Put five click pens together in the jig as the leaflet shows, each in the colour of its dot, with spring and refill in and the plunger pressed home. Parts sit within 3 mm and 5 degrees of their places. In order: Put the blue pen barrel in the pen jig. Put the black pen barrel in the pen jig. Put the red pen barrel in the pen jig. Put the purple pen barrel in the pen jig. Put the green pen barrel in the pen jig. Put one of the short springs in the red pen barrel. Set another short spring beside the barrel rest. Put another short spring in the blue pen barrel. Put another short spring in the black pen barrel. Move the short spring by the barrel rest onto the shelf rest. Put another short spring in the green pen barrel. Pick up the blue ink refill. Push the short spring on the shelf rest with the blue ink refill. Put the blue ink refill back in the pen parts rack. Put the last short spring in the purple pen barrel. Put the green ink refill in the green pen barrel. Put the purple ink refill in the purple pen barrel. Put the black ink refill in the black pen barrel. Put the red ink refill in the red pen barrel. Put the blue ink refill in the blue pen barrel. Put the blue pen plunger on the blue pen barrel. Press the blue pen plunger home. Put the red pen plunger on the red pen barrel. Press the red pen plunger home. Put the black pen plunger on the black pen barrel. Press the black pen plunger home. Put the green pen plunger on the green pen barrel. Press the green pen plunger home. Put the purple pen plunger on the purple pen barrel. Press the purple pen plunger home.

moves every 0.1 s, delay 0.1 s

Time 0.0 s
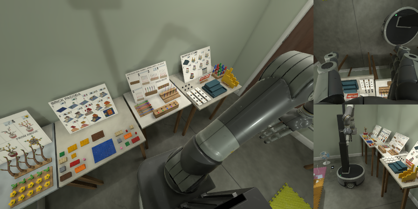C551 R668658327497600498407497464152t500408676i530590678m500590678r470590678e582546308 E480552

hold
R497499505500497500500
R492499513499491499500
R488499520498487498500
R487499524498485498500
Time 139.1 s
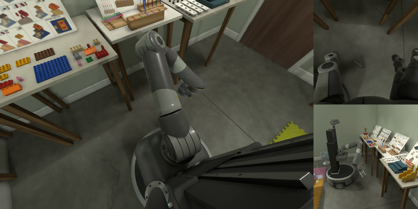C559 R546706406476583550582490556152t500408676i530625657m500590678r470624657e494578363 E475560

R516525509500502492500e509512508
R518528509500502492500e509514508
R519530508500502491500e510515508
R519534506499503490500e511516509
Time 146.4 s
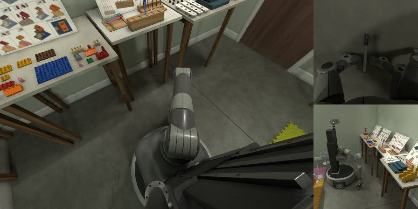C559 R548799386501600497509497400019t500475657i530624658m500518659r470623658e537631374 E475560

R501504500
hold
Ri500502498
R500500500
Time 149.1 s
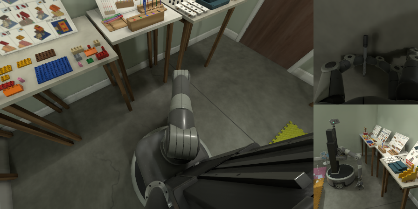C559 R548802386501600496509496401002t500484657i530617663m500510659r470617664e535635373 E475560

R500499502m500497499r500492506
R500496502
R500493501
R500491500
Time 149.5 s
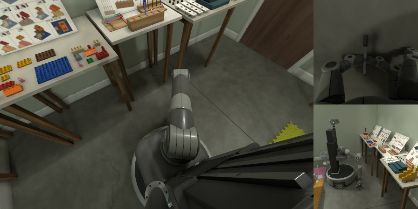C559 R548800386501600496509496401001t500485657i530611668m500509659r470611668e535634374 E475560

R500490500
R500491501
R500494500
R500497500
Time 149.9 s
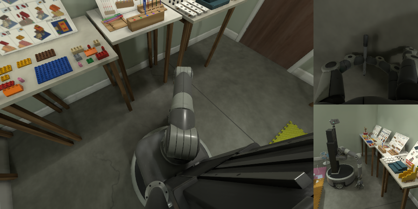C559 R548796386501600497509497400001t500485657i530610669m500509659r470609670e538629374 E475560

R500499500
hold
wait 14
Rt500503499m500496498
hold
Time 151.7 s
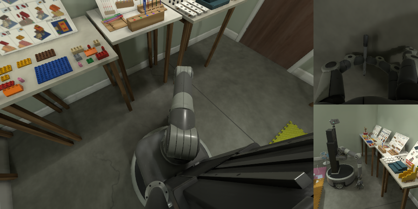C559 R548796386501600497509497400001t500485657i530610669m500509659r470609670e538628374 E475560

hold
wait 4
R500499500
R500497500
R500494500e500494500
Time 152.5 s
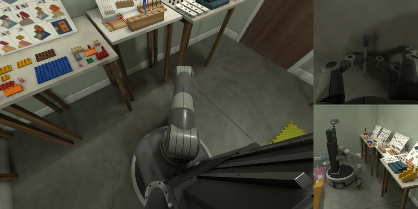C559 R548796386501600497509497400001t500485657i530610669m500510659r470609670e538628374 E475560

R500491500e499491500
R500488500e499488500
R500485499e500485500
R500481500e500481500
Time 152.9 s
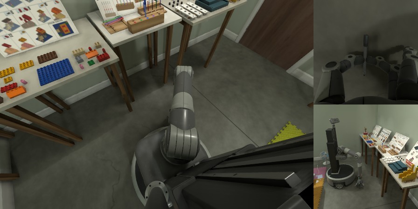C559 R548795386501600497509497400001t500485657i530610669m500510660r470609670e538629374 E475560

R500479500e500479500
R500476500e500476500
R500475500e500475500
R500476500e500476500
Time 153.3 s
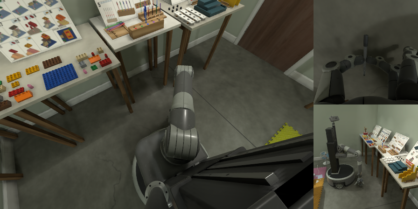C559 R548794386501600497509497400001t500485657i530610669m500510660r470609670e538628374 E475560

R500477500e499477500
R500477500e499477500
R500478500e499478500
R500478500e500478500
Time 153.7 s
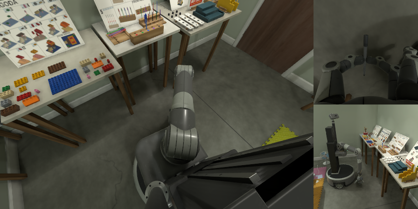C559 R548794386501600497509497400001t500485657i530610669m500510659r470609670e538628374 E475560

R500479500e500480500
R500478500e500478500
R500479500e499479500
R500478500e500479500
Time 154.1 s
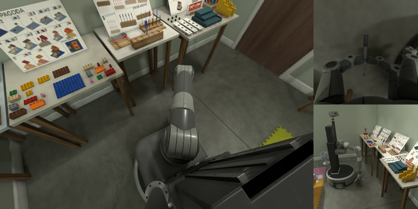C559 R548794386501600497509497400001t500485657i530610669m500510659r470609670e538628374 E475560

R500478500e500478500
R500479500e500479500
R500480499e499480500
R500479500e500479500
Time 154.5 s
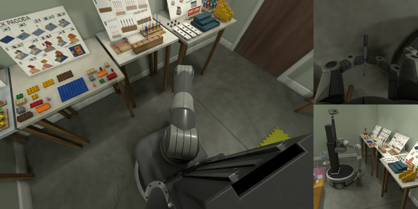C559 R548794386501600497509497400001t500485657i530610669m500510660r470609670e538628374 E475560

R500479500e500479500
R500480500e499480500
R500479500e499479500
R501477500e500477500
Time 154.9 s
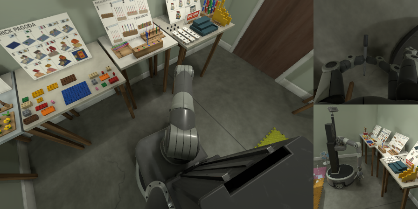C559 R548794386501600497509497400001t500485657i530610669m500510659r470609670e538628374 E475560

R500478500e500478500
R500478500e500479500
R500478500e500478500
R500477500e500478500
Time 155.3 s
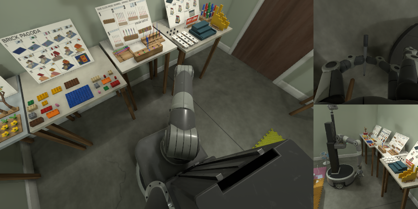C559 R548794386501600497509497400001t500485657i530610669m500510659r470609670e538627374 E475560

R500478500e499478500
R500479500e499479500
R500479500e500480500
R500478500e500478500
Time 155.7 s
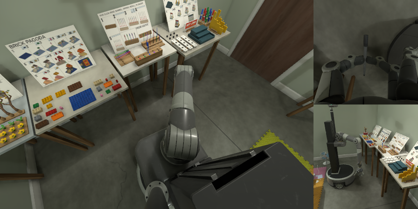C559 R548794386501600497509497400001t500485657i530610669m500510659r470609670e538628374 E475560

R500477500e500477500
R500478500e500478500
R500479500e500479500
R500480500e499480500
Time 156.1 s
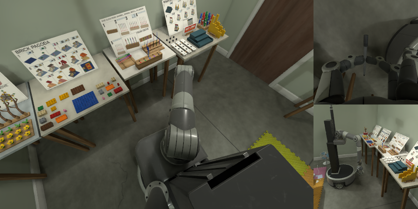C559 R548794386501600497509497400001t500485657i530610669m500510659r470609670e539628374 E475560

R500479500e499479500
R500478500e500478500
R500479499e500479500
R500481499e499481500
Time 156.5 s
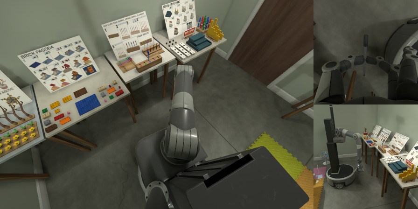C559 R548794386501600497509497400001t500485657i530610669m500510659r470609670e538628374 E475560

R500483500e499484500
R500486500e499487500
R500490500e499491500
R500493500e500493500
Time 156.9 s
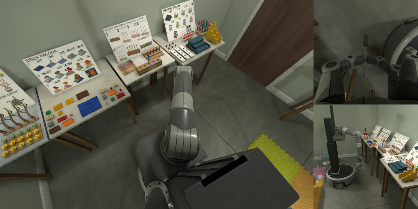C559 R548795386501600497509497400001t500485657i530610669m500510659r470609670e538628374 E475560

Re500496500
hold
hold
hold
R500496500e501496500
